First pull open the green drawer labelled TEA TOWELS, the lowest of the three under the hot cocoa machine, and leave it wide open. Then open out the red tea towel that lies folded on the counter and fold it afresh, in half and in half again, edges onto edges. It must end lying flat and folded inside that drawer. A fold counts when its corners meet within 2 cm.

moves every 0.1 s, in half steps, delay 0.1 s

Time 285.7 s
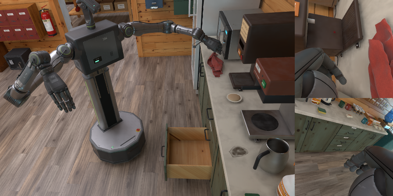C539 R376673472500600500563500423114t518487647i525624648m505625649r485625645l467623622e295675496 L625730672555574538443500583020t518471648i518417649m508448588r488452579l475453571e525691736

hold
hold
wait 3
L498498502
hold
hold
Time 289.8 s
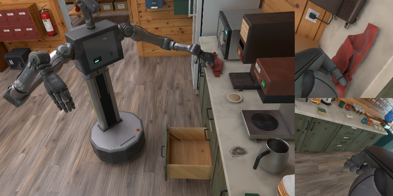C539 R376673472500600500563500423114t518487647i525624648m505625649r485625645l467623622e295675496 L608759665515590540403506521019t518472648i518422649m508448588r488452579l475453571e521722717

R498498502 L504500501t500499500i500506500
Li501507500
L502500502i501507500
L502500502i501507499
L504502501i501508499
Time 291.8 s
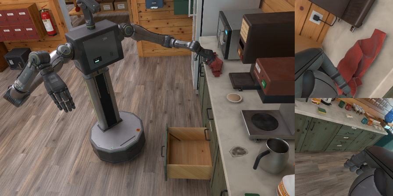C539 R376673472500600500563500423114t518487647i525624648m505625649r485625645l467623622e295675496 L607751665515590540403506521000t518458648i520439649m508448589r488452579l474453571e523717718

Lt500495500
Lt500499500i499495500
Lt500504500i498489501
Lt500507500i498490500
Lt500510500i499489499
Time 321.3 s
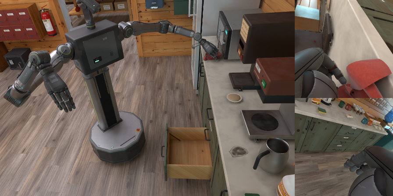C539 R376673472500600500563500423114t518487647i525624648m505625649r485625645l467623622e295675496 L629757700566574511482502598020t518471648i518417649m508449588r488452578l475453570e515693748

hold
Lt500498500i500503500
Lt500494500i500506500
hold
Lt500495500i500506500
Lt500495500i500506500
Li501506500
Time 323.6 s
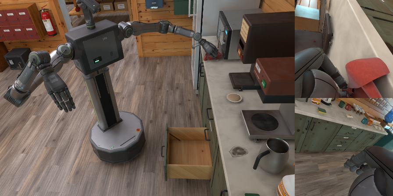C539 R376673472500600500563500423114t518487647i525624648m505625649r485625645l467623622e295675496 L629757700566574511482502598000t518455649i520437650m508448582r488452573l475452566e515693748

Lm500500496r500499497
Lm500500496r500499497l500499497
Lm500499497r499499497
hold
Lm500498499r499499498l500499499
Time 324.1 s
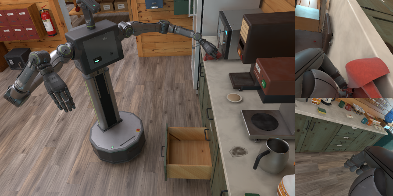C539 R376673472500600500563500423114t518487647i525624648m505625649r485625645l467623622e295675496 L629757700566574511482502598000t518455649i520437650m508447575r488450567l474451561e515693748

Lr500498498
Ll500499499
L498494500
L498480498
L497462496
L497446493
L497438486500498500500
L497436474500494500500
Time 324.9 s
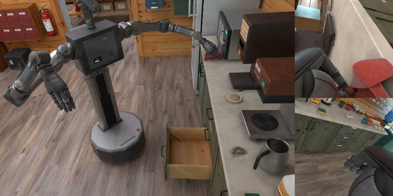C539 R376673472500600500563500423114t518487647i525624648m505625649r485625645l467623622e295675496 L629752699566574511482502598000t518455649i520437650m508446575r488449566l474450560e516688749

L499438464502488500500
L501444451502482500500
L501450443502480500500
L502458435502478500500
L504464426500476500500
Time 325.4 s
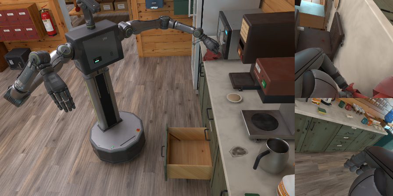C539 R376673472500600500563500423114t518487647i525624648m505625649r485625645l467623622e295675496 L629742693565575517475500597000t518455649i520437650m508446575r488449566l474450560e518683748

L505472418500474500500
L505482411500476498500
L505492409500478498500
L505500418502482498500
L501502433500486498500
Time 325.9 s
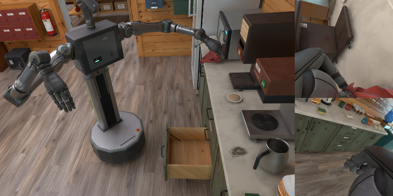C539 R376673472500600500563500423114t518487647i525624648m505625649r485625645l467623622e295675496 L631738676561575527459500591000t518455649i520438650m508446575r488449566l474450560e523694737

L500500457
hold
L497498493500498500500
hold
hold
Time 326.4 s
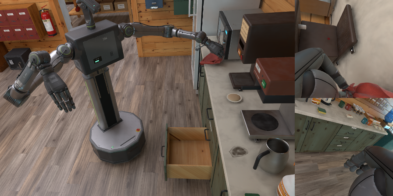C539 R376673472500600500563500423114t518487647i525624648m505625649r485625645l467623622e295675496 L631739669559574530454500589000t518455649i520438650m508446575r488449566l474450560e525699732

hold
L497476505502494498500
L496454509504488497500
L495430515505482495500
L493418518507478497500
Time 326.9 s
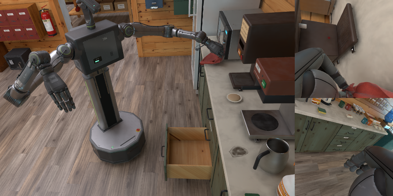C539 R376673472500600500563500423114t518487647i525624648m505625649r485625645l467623622e295675496 L631736670559574533451500587000t518455649i520438650m508446575r488449566l474450560e526696732

L493412518507478497500
L493408518509476496500
L493410518509476494500
L493408518509476494500
L493408518507476495500
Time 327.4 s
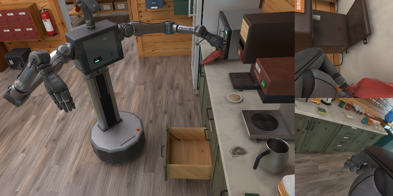C539 R376673472500600500563500423114t518487647i525624648m505625649r485625645l467623622e295675496 L630719673555570546439497579000t518455649i520438650m508446575r488449566l474450560e528688731

L494408520507476497500
L494410520507474497500
L491412518507476497500
L493420516507478495500
L492432514507482497500
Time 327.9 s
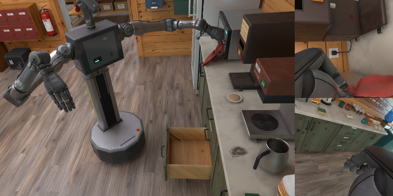C539 R376673472500600500563500423114t518487647i525624648m505625649r485625645l467623622e295675496 L629704677549567556428495569000t518455649i520438650m508446575r488449566l474450560e531683729

L494454511506488497500
hold
hold
hold
hold
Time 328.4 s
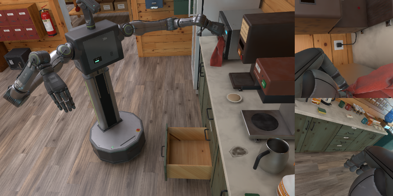C539 R376673472500600500563500423114t518487647i525624648m505625649r485625645l467623622e295675496 L628695679546564562423494563000t518455649i520438650m508446575r488449566l474450560e533680726

hold
hold
hold
hold
hold
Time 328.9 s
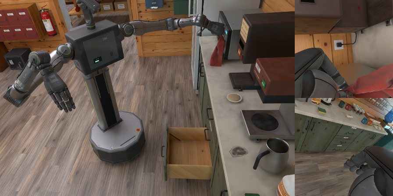C539 R376673472500600500563500423114t518487647i525624648m505625649r485625645l467623622e295675496 L628695679546564562423494563000t518455649i520438650m508446575r488449566l474450560e533680726

hold
hold
hold
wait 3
L498492500500498500500
L496476501500496500500
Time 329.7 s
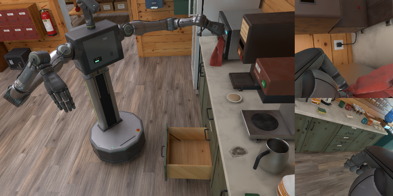C539 R376673472500600500563500423114t518487647i525624648m505625649r485625645l467623622e295675496 L628695679546564562422494563000t518455649i520438650m508446575r488449566l474450560e533680726

L496456501502494502500
L494436501504492501500
L494424501504490501500
L493420503504488501500
L493418503504488501500
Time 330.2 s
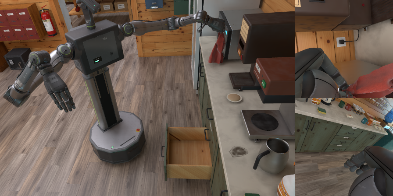C539 R376673472500600500563500423114t518487647i525624648m505625649r485625645l467623622e295675496 L628686679542563565420493559000t518455649i520438650m508446575r488449566l474450560e535678722

L493418503504488501500
L494418503504488501500
L494418503505488503500
L494418503505488503500
L492418502504488501500
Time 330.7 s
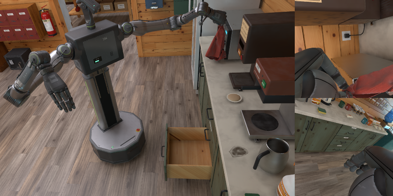C539 R376673472500600500563500423114t518487647i525624648m505625649r485625645l467623622e295675496 L627670680535562570415490552000t518455649i520438650m508446575r488449566l474450560e539673711

L492420502506488501500
L493426503506490501500
L494436503504492501500
L494456501
L496474501502496500500
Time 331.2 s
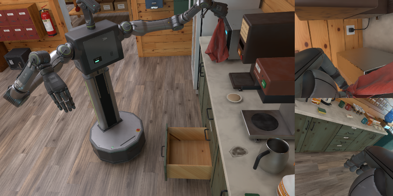C539 R376673472500600500563500423114t518487647i525624648m505625649r485625645l467623622e295675496 L626657680530561574412487546000t518455649i520438650m508446575r488449566l474450560e543669702

L496488503
hold
hold
hold
hold
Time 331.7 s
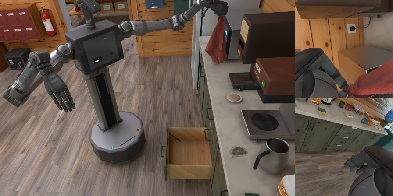C539 R376673472500600500563500423114t518487647i525624648m505625649r485625645l467623622e295675496 L626655680529560574412487545000t518455649i520438650m508446575r488449566l474450560e543669700

hold
hold
hold
hold
hold
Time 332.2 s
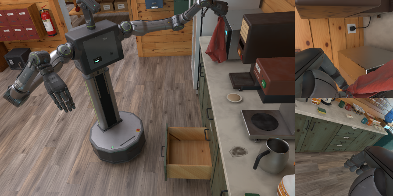C539 R376673472500600500563500423114t518487647i525624648m505625649r485625645l467623622e295675496 L626655680529560574412487545000t518455649i520438650m508446575r488449566l474450560e543669700

hold
hold
hold
hold
hold
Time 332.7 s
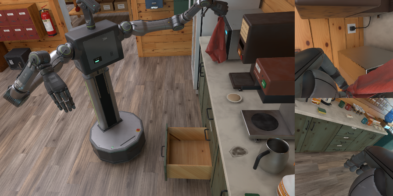C539 R376673472500600500563500423114t518487647i525624648m505625649r485625645l467623622e295675496 L626655680529560574412487545000t518455649i520438650m508446575r488449566l474450560e543669700

hold
hold
hold
hold
hold
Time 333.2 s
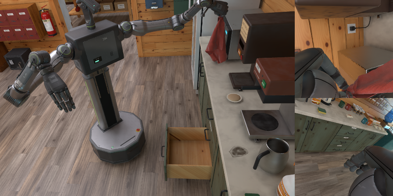C539 R376673472500600500563500423114t518487647i525624648m505625649r485625645l467623622e295675496 L626655680529560574412487545000t518455649i520438650m508446575r488449566l474450560e543669700

hold
hold
hold
hold
hold
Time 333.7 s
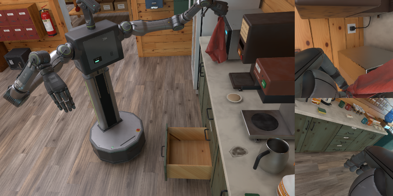C539 R376673472500600500563500423114t518487647i525624648m505625649r485625645l467623622e295675496 L626655680529560574412487545000t518455649i520438650m508446575r488449566l474450560e543669700

hold
hold
hold
hold
L489492494500504500500
L481486487502508500500
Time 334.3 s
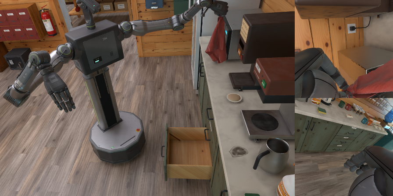C539 R376673472500600500563500423114t518487647i525624648m505625649r485625645l467623622e295675496 L626655680529560574412487545000t518455649i520438650m508446575r488449566l474450560e543669700

L467478478502514498500
L457472469504518497500
L443468456503524495500
L432468444503530495500
L423474429503534495500
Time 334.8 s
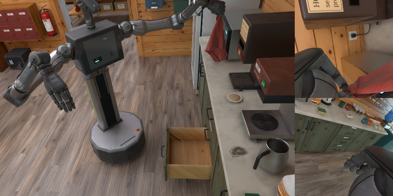C539 R376673472500600500563500423114t518487647i525624648m505625649r485625645l467623622e295675496 L619651673540558571418488556000t518455649i520438650m508446575r488449566l474450560e542667704

L417482418501536496500
L414488413501538496500
L411492409499538496500
L411494409499538496500
L411496409497538494500
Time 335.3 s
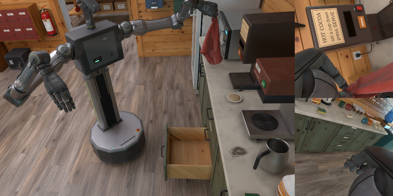C539 R376673472500600500563500423114t518487647i525624648m505625649r485625645l467623622e295675496 L604648656559555559434490574000t518455649i520438650m508446575r488449566l474450560e542668705

L411496409497538494500
L413498409497538494500
L413498409495538495500
L415500408495538495500
L415502408495538495500
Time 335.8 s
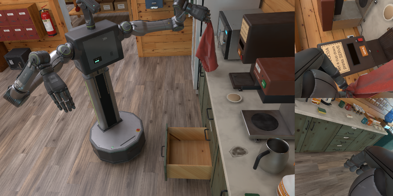C539 R376673472500600500563500423114t518487647i525624648m505625649r485625645l467623622e295675496 L589648637574553542454494589000t518455649i520438650m508446575r488449566l474450560e543671699

L415506408495536497500
L415510408493536497500
L416514410494536499500
L416518412494536499500
L416520412496536499500
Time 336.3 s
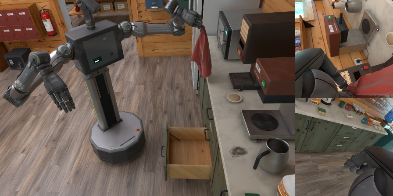C539 R376673471500600500563500423114t518487647i525624648m505625649r485625645l467623622e295675496 L575650620582552523474497597000t518455649i520438650m508446575r488449566l474450560e544676690

L418524412496536499500
L420528413496534501500
L420530413496532501500
L421534415496532501500
L421538417496530501500
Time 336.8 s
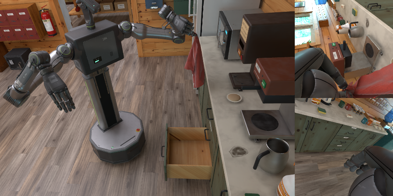C539 R376673471500600500563500423114t518487647i525624648m505625649r485625645l467623622e295675496 L559656600585552501499500600000t518455649i520438650m508446575r488449566l474450560e543687671

L423544417496530503500
L425548419496528503500
L428552420498526502500
L428554420499526504500
L428554420499524504500
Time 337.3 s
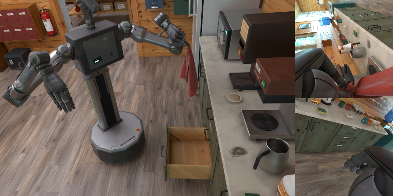C539 R376673471500600500563500423114t518487647i525624648m505625649r485625645l467623622e295675496 L545665583583553485517502599000t518455649i520438650m508446575r488449566l474450560e535702652

L428554420501524504500
L428556420501522504500
L430558420503520504500
L430560420505518503500
L432562421507516503500
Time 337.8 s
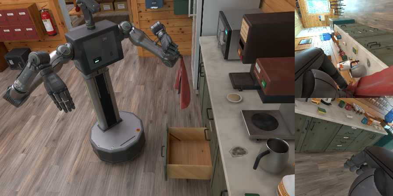C539 R375673471500600500563500423114t518487647i525624648m505625649r485625645l467623622e295675496 L531677566579555474531501595000t518455649i520438650m508446575r488449566l474450560e519718632

L432560421509514502500
L435558425509512502500
L440554430509512502500
L448548441506510501500
L458542451506510501500
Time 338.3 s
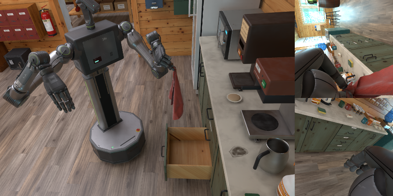C539 R375673471500600500563500423114t518487647i525624648m505625649r485625645l467623622e295675496 L519688551576558470539496592000t518455649i520438650m508446575r488449566l474450560e496730616

L467532464
L477522474
L485512487
L493504495500502500500
hold
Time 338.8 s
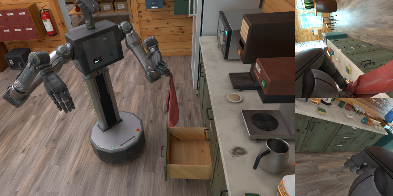C539 R375673471500600500563500423114t518487647i525624648m505625649r485625645l467623622e295675496 L514693545575559469541494591000t518455649i520438650m508446575r488449566l474450560e486733611

hold
hold
hold
hold
L503500504
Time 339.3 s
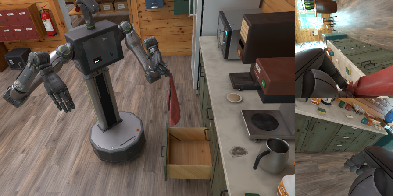C539 R375673471500600500563500423114t518487647i525624648m505625649r485625645l467623622e295675496 L514693545575559469542494591000t518455649i520438650m508446575r488449566l474450560e486733612

hold
hold
hold
hold
hold
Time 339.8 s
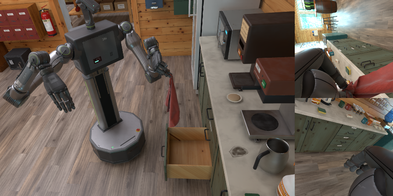C539 R375673471500600500563500423114t518487647i525624648m505625649r485625645l467623622e295675496 L514693545575559469542495591000t518455649i520438650m508446575r488449566l474450560e486734612

hold
hold
hold
R501502504 L501502504
R501512504e508520498 L501512504e500512498
